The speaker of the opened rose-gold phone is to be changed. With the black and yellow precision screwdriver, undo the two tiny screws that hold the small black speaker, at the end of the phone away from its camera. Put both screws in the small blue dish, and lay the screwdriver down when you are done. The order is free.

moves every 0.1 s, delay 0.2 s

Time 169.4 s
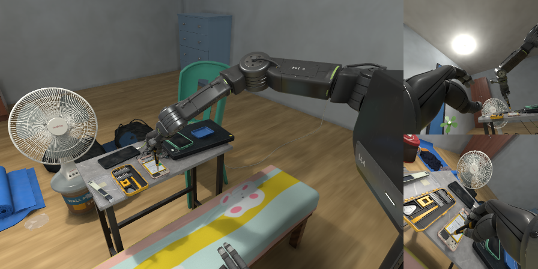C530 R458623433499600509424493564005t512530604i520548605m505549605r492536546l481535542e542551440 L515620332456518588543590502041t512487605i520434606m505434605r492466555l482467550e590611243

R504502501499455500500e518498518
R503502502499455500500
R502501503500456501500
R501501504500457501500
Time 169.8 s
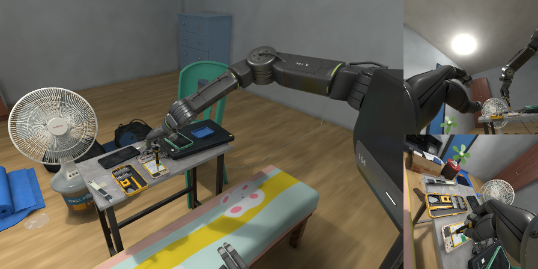C530 R459623433496600507403494524005t512530604i520548605m505549605r492536546l481535542e549549448 L515620332456518588543590502041t512487605i520434606m505434605r492466555l482467550e590611243

R500501504500457502500
R500501504499456501500
R501501503498455501500t502519492
R501500502498456501500
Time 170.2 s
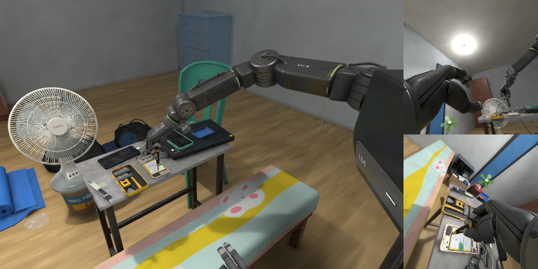C530 R459623434493600505405495469005t512530604i520548605m505549605r492536546l481535542e552553451 L515620332456518588543590502041t512487605i520434606m505434605r492466555l482467550e590611243

R502498500498468501500
R502494499498484501500
R502494499499510500500
R501495499500533500500t502512496i498493498m500493497e515478521
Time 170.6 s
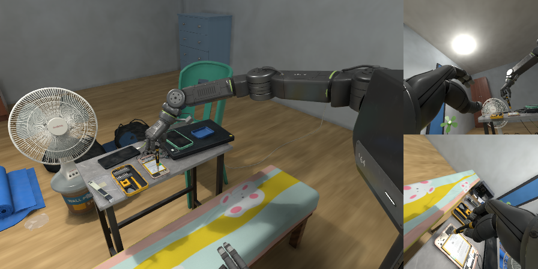C530 R459623435492600500430494429005t512531604i520548605m505549605r492536546l481535542e548563446 L515621332456519588543590502041t512487605i520434606m505434605r492466555l482467550e590611243

R501497497499545500500
R502498496498547500500t502514495i498492497m500492496
R502499496498545500500t502517493i498490496m500491495
R501499497498543500500t503519492m500490495e495471495
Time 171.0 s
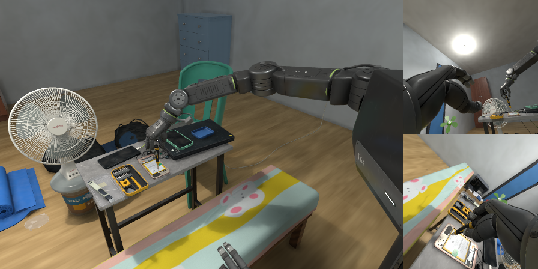C530 R459621435493600502415495448006t512530604i519548605m505549605r492536546l481535542e552558450 L515620332456518588543590502041t512487605i520434606m505434605r492466555l482467550e590611243

R500498498498543500500e495490495
R499498499499547501500
R498498500499552501500
R497497500500557501500e477503475
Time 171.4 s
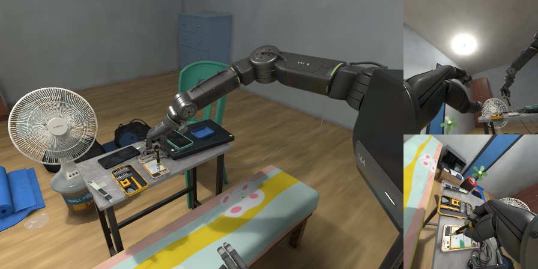C530 R459622434495600503400496496006t512530604i519548605m505549605r492536546l481535542e551548450 L515620332456518588543590502041t512487605i520434606m505434605r492466555l482467550e590611243

R497497500500559500500
R498498500500560500500e466505458
R499500500500560499500
R500500500500550499500
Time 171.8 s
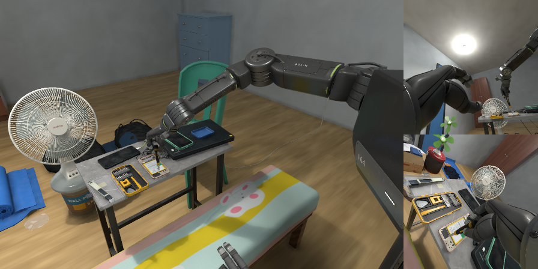C530 R458621434497600504412496547006t512530604i519548605m505549605r492536546l481535542e545550444 L515620332456518588543590502041t512487605i520434606m505434605r492466555l482467550e590611243

R501500498500532499500
hold
hold
R502500500t501512496i499492497m500493497
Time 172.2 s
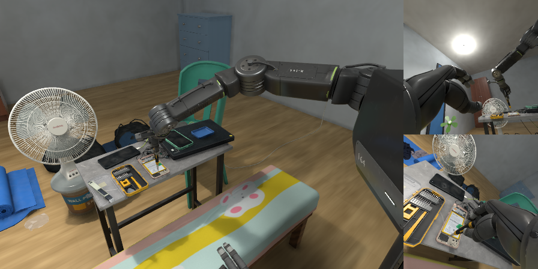C530 R457621434501600504459497591006t513530604i519548605m505549605r492536546l481535542e537553431 L515621332456518588543590502041t512487605i520434606m505434605r492466555l482467550e590611243

hold
hold
hold
hold
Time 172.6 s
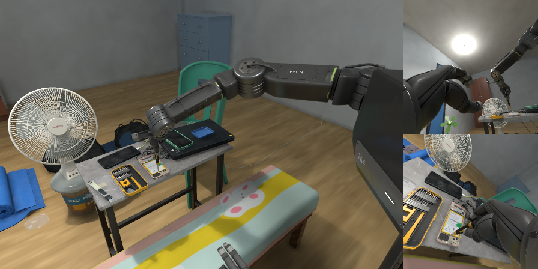C530 R458622434501600504463497593006t512530604i520548605m505549605r492536546l481535542e536553429 L515620332456518588543590502041t512487605i520434606m505434605r492466555l482467550e590611243

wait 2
R501500500
R501501501
R501502501
R501502500
R501502500
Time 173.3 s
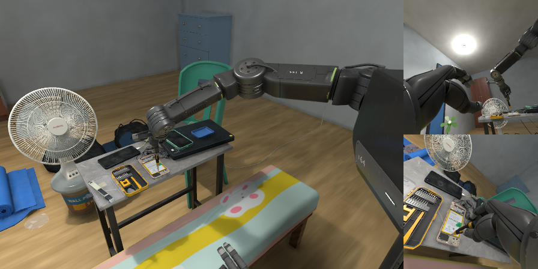C530 R458622434501600504463497593006t512530604i520548605m505549605r492536546l481535542e536553429 L515621332456518588543590502041t512487605i520434606m505434605r492466555l482467550e590611243

R501502500
Rt502514495
Rt502516494i498491496m500492496
Rt502518493i498490496m500491496
hold
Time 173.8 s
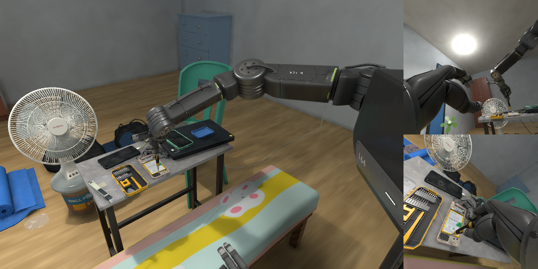C530 R458622434501600504463497593006t512530604i520548605m505549605r492536546l481535542e536554429 L515620332456518588543590502041t512487605i520434606m505434605r492466555l482467550e590611243

Rt502519492
hold
hold
hold
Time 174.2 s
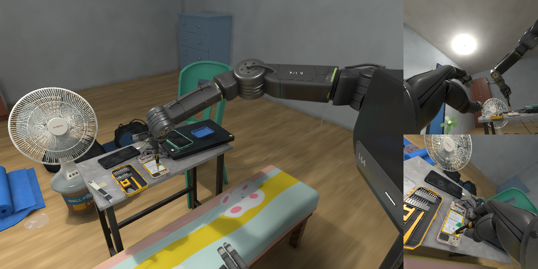C530 R458623434501600504463497593006t512530604i520548605m506549605r492536546l481535542e536554429 L515620332456518588543590502041t512487605i520434606m505434605r492466555l482467550e590611243

hold
hold
R501501500500486500500e504493510
R501501500500472500500
R501501500500461500500
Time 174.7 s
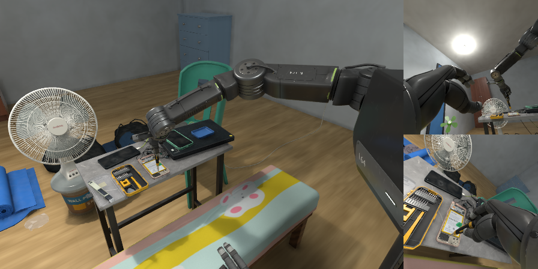C530 R458623434501600504463497593006t512530604i520548605m506549605r492536546l481535542e536554429 L515620332456518588543590502041t512487605i520434606m505434605r492466555l482467550e590611243

R501501500499457500500
R501501500499456500500
R501500500499455500500e521496527 Le501500500
R502501500499455500500
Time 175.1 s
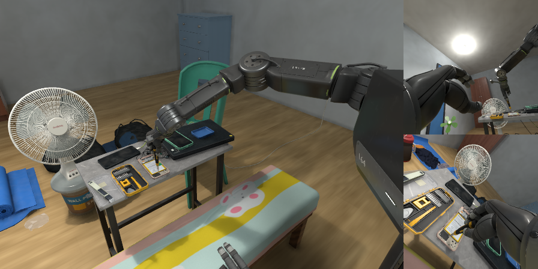C530 R457623434500600505428497569006t513530604i520548605m506549605r492536546l481535542e541551438 L515620332456518588543590502041t512487605i520434606m505434605r492466555l482467550e590611243

R502501500499455500500
R502501500499455500500
R501501500499455501500t503518493m499490495
R501501501500456501500
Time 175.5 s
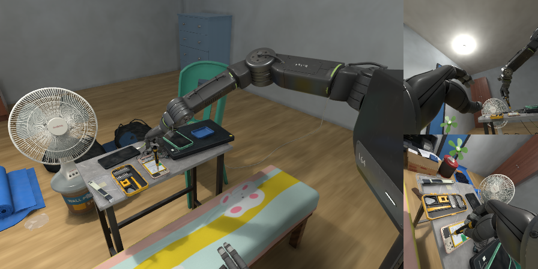C530 R458623434499600504403498524006t512530604i520548605m506549605r492536546l481535542e547550446 L515620332456518588543590502041t512487605i520434606m505434605r492466555l482467550e590611243

R500501501500456501500
R500500501500456501500
R500500501499455501500
R501500500499454501500
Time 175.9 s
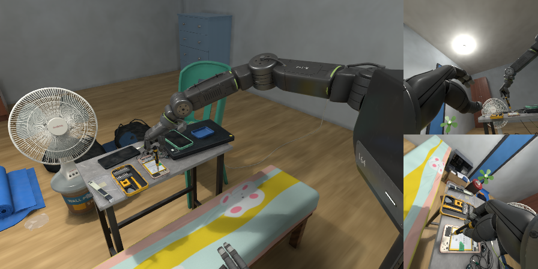C530 R458623434498600503403499474006t513530604i520548605m505549605r492536546l481535542e550554449 L515620332456518588543590502041t512487605i520434606m505434605r492466555l482467550e590611243

R501500499498457501500
R502497498498469501500
R502495498498486501500
R502494499500512501500e510491515
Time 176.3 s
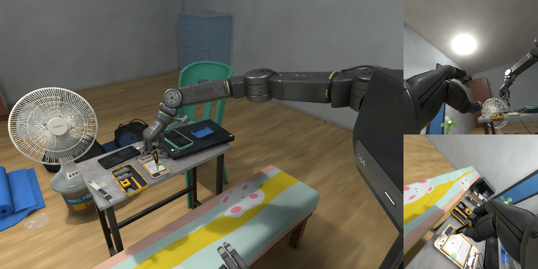C530 R457622434497600501428498431005t513530604i520548605m505549605r492536546l481535542e546563444 L515620332456519588543590502041t512487605i520434606m505434605r492466555l482467550e590611243

R502495500501535501500t501515494i498491496m500492496e524480532
R503498499501547501500t501513496i498492497m500493497e524471531
R503500498499549502500t501515494i498491496m500492496
R503499497499548502500t501517493i498490496m499491495
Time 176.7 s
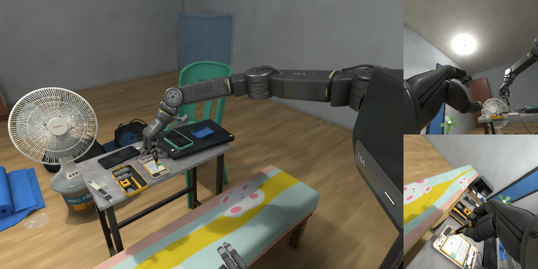C530 R457621434496600503418499443006t513530604i520548605m505549605r492536546l481535542e547562445 L515620332456518588543590502041t512487605i520434606m505434605r492466555l482467550e590611243

R502499497499547502500t502519492
R502498498499548502500
R500498498500551502500t502518493
R499497499501555503500
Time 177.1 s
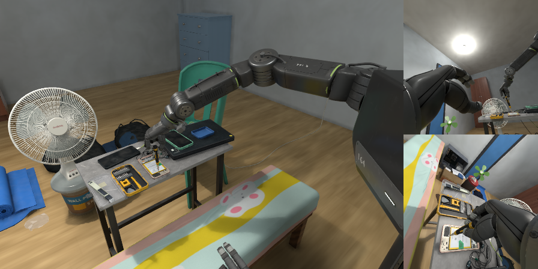C530 R458622434497600504400498495005t513530604i519548605m504549604r492536546l481535542e550551449 L515620332456518588543590502041t512487605i520434606m505434605r492466555l482467550e590611243

R499497499502558503500
R499498500502560502500e472505463
R500499499501560502500
R501500499501557501500
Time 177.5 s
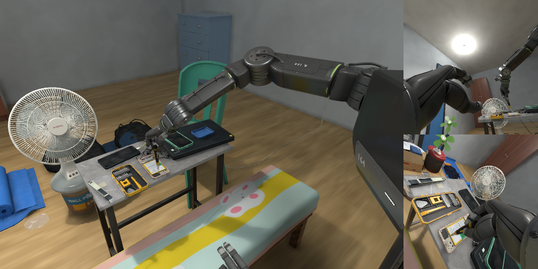C530 R458621434498600505412496547005t513530604i519548605m504548604r492536546l481535542e545548444 L515620332456518588543590502041t512487605i520434606m505434605r492466555l482467550e590611243

R502500498501541500500
R502500498501523500500
hold
Rt500512496i499492497m501494498
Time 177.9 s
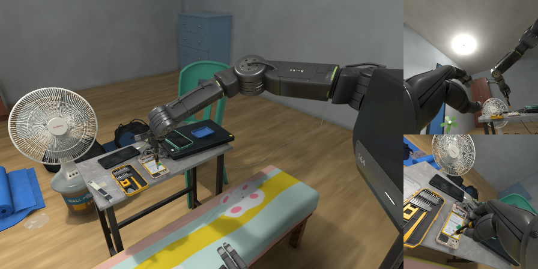C530 R457621434500600507459494591005t513530604i519548605m504548604r492536546l481535542e536552431 L515621332456518588543590502041t512487605i520434606m505434605r492466555l482467550e590611243

R502500499500501499500
hold
Rm500494497
R501499500
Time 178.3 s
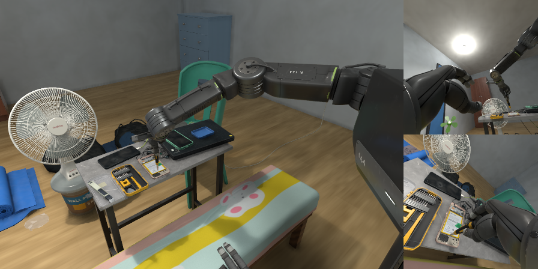C530 R458622434501600507463494593006t513530604i520548605m505549605r492536546l481535542e535553428 L515620332456518588543590502041t512487605i520434606m505434605r492466555l482467550e590611243

hold
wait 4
R502500500
R502501500
R502502500
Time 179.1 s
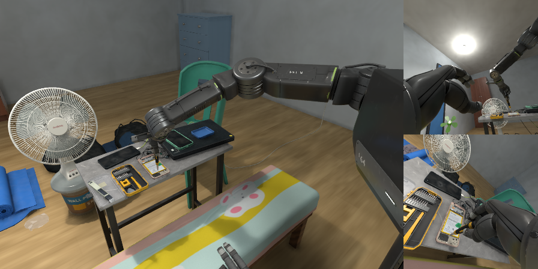C530 R458622433502600507464494593006t512529604i520548605m505549605r492536546l481535542e535553428 L515620332456518588543590502041t512487605i520434606m505434605r492466555l482467550e590611243

R502502500
R501502500
R501502500
hold
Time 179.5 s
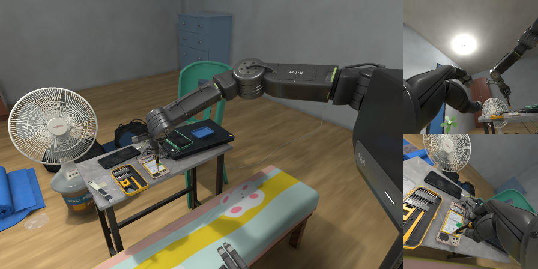C530 R458622434501600507464494593006t512529604i520548605m505549605r492536546l481535542e535553428 L515620332456518588543590502041t512487605i520434606m505434605r492466555l482467550e590611243

Rt501514495
Rt501516494i498492497m500493497
Rt501518493i498491496m500492496
Rt501519492i498490496m500491496
hold
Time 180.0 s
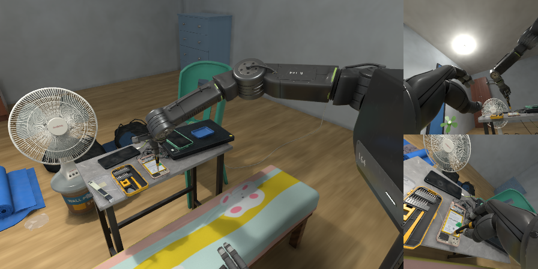C530 R458622433501600507464494593006t512530604i520548605m505549605r492536546l481535542e535554428 L515620332456518588543590502041t512487605i520434606m505434605r492466555l482467550e590611243

hold
hold
hold
hold
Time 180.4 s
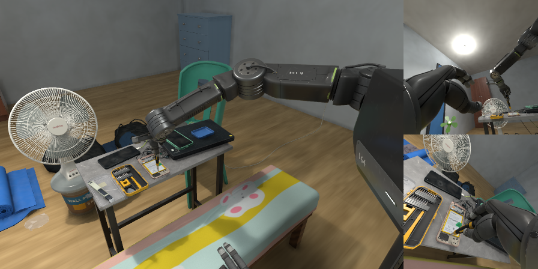C530 R458623434501600507464494593006t512530604i520548605m505549605r492536546l481535542e535554428 L515620332456518588543590502041t512487605i520434606m505434605r492466555l482467550e590611243

R502501500500486500500
R502501500500471500500e513488526
R502501501500461500500
R503501501499457500500
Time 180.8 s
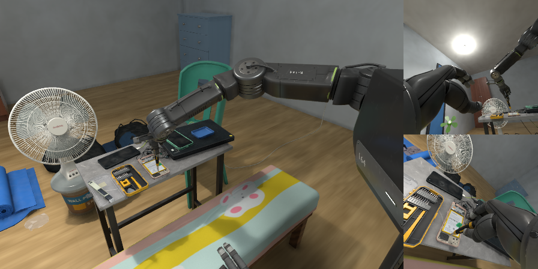C530 R458623433501600508457494590006t512530604i520548605m505549605r492536546l481535542e536553429 L515621332456518588543590502041t512487605i520434606m505434605r492466555l482467550e590611243

R503501501499456500500
R503501501499455500500e523494530
R502501501499455500500t503518493
R502501501499455500500
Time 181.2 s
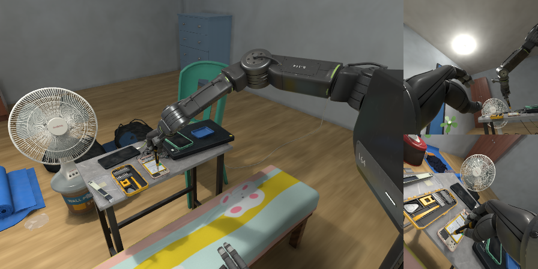C530 R458623434498600507420494559006t512530604i520548605m506549605r492536546l481535542e542549440 L515620332456518588543590502041t512487605i520434606m505434605r492466555l482467550e590611243

R502502501499455500500e518507519
R502502502499455501500
R501501502499455501500
R500501503500456501500
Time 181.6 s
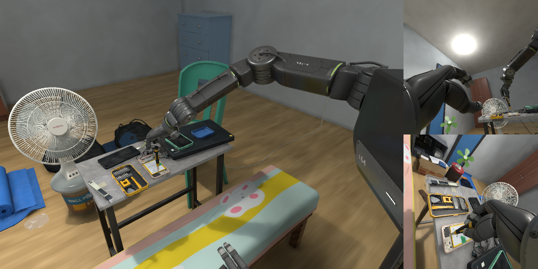C530 R459623434496600505401495512006t513530604i520548605m506549605r492536546l481535542e549548448 L515620332456518588543590502041t512487605i520434606m505434605r492466555l482467550e590611243

R499501503500455501500
R500501503499455501500
R501501502498454501500
R501500501498457502500
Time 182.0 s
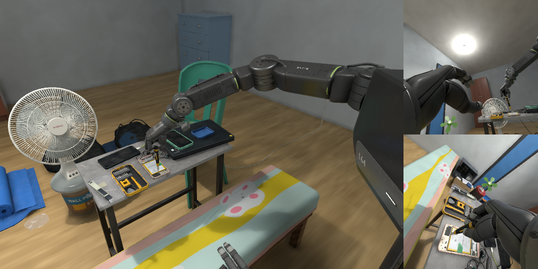C530 R458623434495600503408496462006t513530604i520548605m506549605r492536546l481535542e551555450 L515620332456518588543590502041t512487605i520434606m505434605r492466555l482467550e590611243

R501497499498469502500
R502494498499486501500
R502494499500512500500
R502495499500535499500t502515494i498492497m499491495e521481527
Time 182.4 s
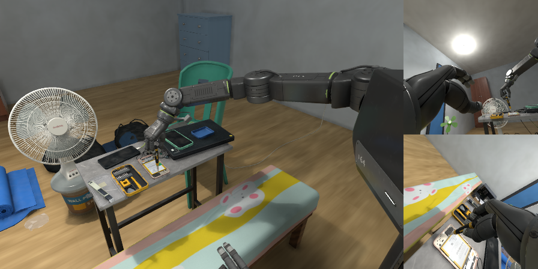C530 R458622435493600498432494427006t513530604i520548605m506549605r492536546l481535542e547564444 L515621332456519588543590502041t512487605i520434606m505434605r492466555l482467550e590611243

R502497499500546500500t501513495i499493497m499492496e519471526
R502498497499548501500t502515495i498492497
R502499497499547501500t502519493i498490496m500490495
R502499497498546501500
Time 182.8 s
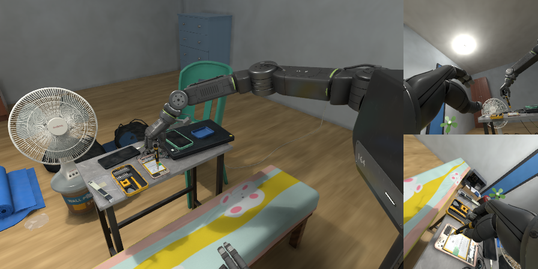C530 R458621435495600502411496455006t513530604i520548605m505549605r492536546l481535542e551559449 L515620332456518588543590502041t512487605i520434606m505434605r492466555l482467550e590611243

R501499497499547500500
R500498499499551501500
R498497499500555501500
R498496500501558501500
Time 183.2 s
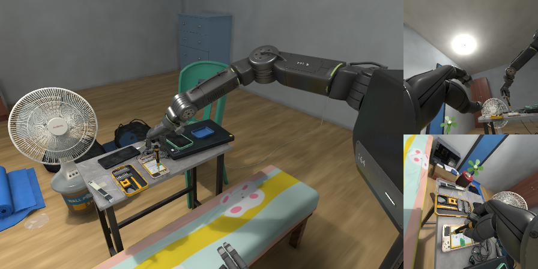C530 R459622434497600503400497507006t513530604i520548605m506549605r492536546l481535542e550548450 L515620332456518588543590502041t512487605i520434606m505434605r492466555l482467550e590611243

R498497499501560500500e470504462
R499499500501560500500
R499500499501558499500
R501500498501543499500
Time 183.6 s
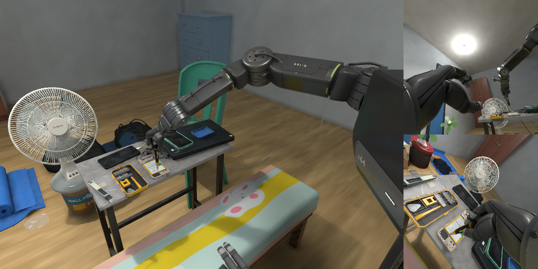C530 R458621434499600504426497567006t513530604i520548605m506549605r492536546l481535542e544548442 L515620332456518588543590502041t512487605i520434606m505434605r492466555l482467550e590611243

R502500498501525499500
hold
Rt502513495i499494498m499493496
hold
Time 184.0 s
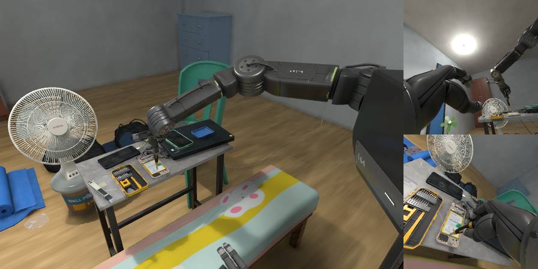C530 R457621434501600505462496592006t513530604i520548605m506549605r492536546l481535542e536552429 L515621332456518588543590502041t512487605i520434606m505434605r492466555l482467550e590611243

hold
Rm499493497
hold
hold
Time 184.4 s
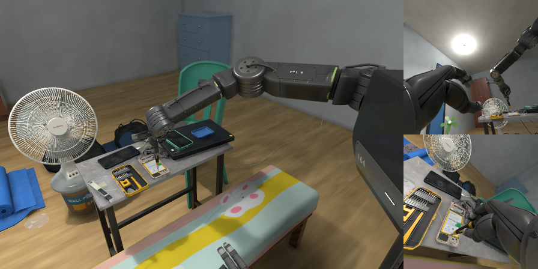C530 R458622434502600505464496593006t513530604i520548605m506549605r492536546l481535542e535552428 L515621332456518588543590502041t512487605i520434606m505434605r492466555l482467550e590611243

R501500499
R501501499
R501502499
R501502499
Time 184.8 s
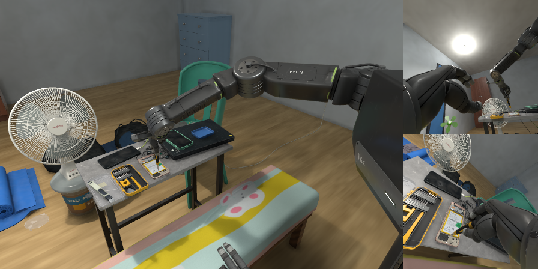C530 R458622434502600505464496593006t513530604i520549605m505549605r492536546l481535542e535552428 L515620332456518588543590502041t512487605i520434606m505434605r492466555l482467550e590611243

R501502499
R501502500
R501502500
Rt501513495i498492497
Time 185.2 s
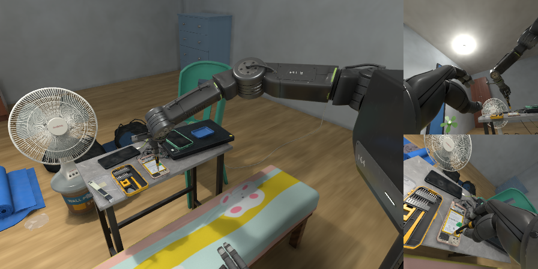C530 R458622434502600505464496593006t513530604i520549605m505549605r492536546l481535542e535553428 L515620332456518588543590502041t512487605i520434606m505434605r492466555l482467550e590611243

Rt501515494i498491497m500492496
Rt501517493i498490496m500491495
Rt501518493
hold
hold
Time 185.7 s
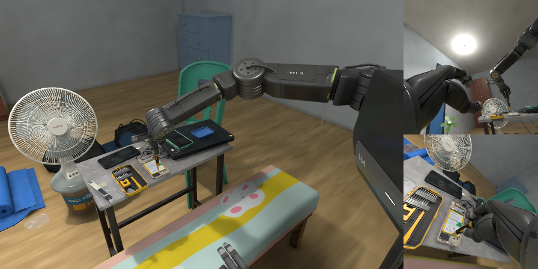C530 R458623434502600505464496593006t513530604i520548605m505549604r492536546l481535542e535553428 L515620332456518588543590502041t512487605i520434606m505434605r492466555l482467550e590611243

hold
hold
hold
R502501500500486500500
R502501500500471500500e512489525
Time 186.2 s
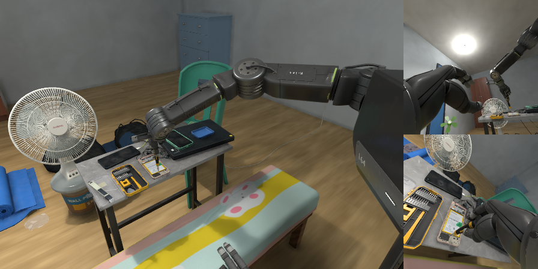C530 R458623434502600505464496593006t513530604i520548605m505549604r492536546l481535542e535553428 L515620332456518588543590502041t512487605i520434606m505434605r492466555l482467550e590611243

R502501500500461500500
R502501500499457500500
R503501500499456500500
R503501500499455500500
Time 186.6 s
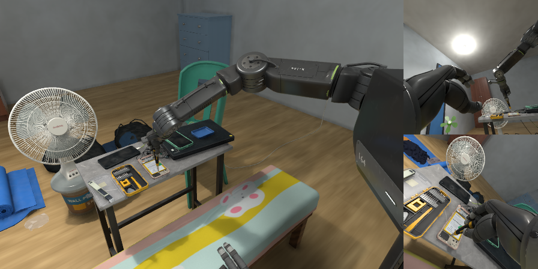C530 R458623434500600506437495578006t513530604i520548605m505549604r492536546l481535542e538550434 L515620332456518588543590502041t512487605i520434606m505434605r492466555l482467550e590610243

R503501499500455500500e519497524
R502501500500455500500
R503502500499455500500
R503502501499455500500
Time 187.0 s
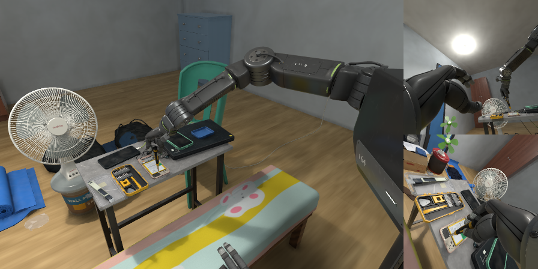C530 R458623433498600506407496537006t513530604i520548605m505549604r492536546l481535542e545549444 L515620332456518588543590502041t512487605i520434606m505434605r492466555l482467550e590610243

R502501501499455500500
R501501502500456501500
R500501502499456501500
R501501502499455501500
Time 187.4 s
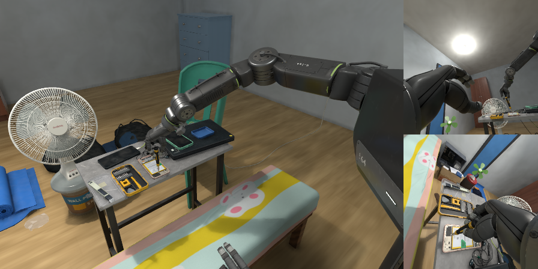C530 R458623433497600504401498486006t513530604i520548605m505549604r492536546l481535542e550550449 L515620332456518588543590502041t512487605i520434606m505434605r492466555l482467550e590611243

R502501501499455501500
R502500500498457501500
R502497499498469501500
R502494499498486501500
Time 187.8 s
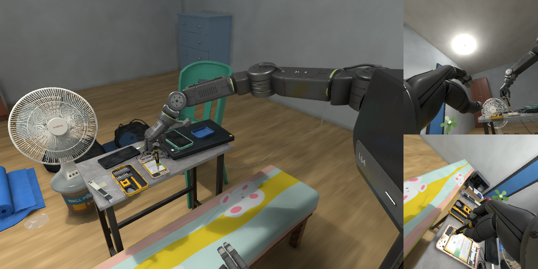C530 R458623434495600502420498440006t513530604i520548605m506549604r492536546l481535542e550560448 L515620332456518588543590502041t512487605i520434606m505434605r492466555l482467550e590611243

R501494500500512500500t503519493e509491511
R501495500500535500500t503516494i498492497m499492497e519479525
R501497499500547500500t502513495i498493497m499493497e519471524
R502499498499549502500t502515494i498492497m499492496
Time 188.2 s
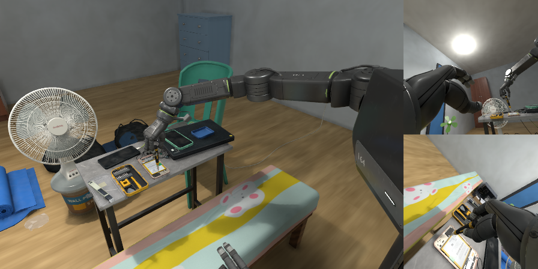C530 R458622434495600501426497432006t513530604i520548605m506549604r492536546l481535542e547563444 L515621332456518588543590502041t512487605i520434606m505434605r492466555l482467550e590611243

R502499497498548502500t502517493i498491496m500491496
R502499497498547502500t502518493i498490496e497478499
R501498498498547501500
R500498500499551502500
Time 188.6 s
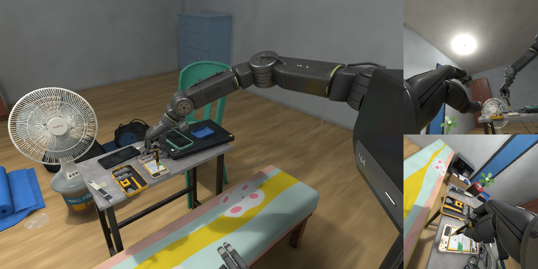C530 R458622434496600504402497482006t513530604i519548605m505549604r492536546l481535542e551552450 L515620332456518588543590502041t512487605i520434606m505434605r492466555l482467550e590611243

R499498501500556502500
R498497501500559502500
R499498500501560501500e470504464
R500499499500560500500
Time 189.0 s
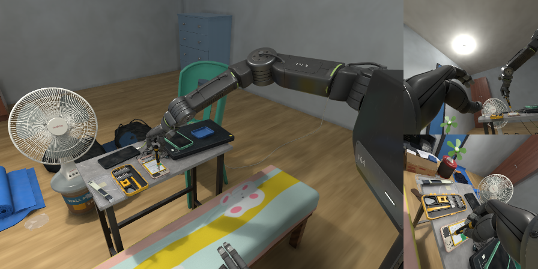C530 R458622434498600504408497539006t513530604i519548605m505549605r492536546l481535542e548550447 L515620332456518588543590502041t512487605i520434606m505434605r492466555l482467550e590611243

R501500499501557500500e468509451
R501500498501541500500
R502500498501523500500
hold
